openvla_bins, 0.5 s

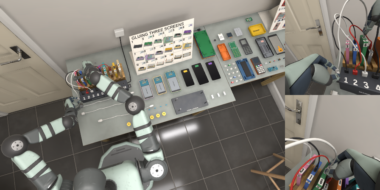R -348 -143 1124, -39 30 87, -20 -95 24, 2, tips 11 28 105, 13 48 106, 5 38 53, -8 36 47. L -398 28 1156, 32 -29 90, 84 53 -13, 5, tips 13 -27 104, 14 -51 105, 5 -38 52, -8 -36 47. Base. Camera 1253, 2 -26 -96

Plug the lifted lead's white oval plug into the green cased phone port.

127 128 128 128 128 128 0 128 128 128 128 128 128 128 128 128 128 128 128 93 104 141 128 141 174 0 128 122 125 129 135 124 128 128 128 128 128 128 128 128 128
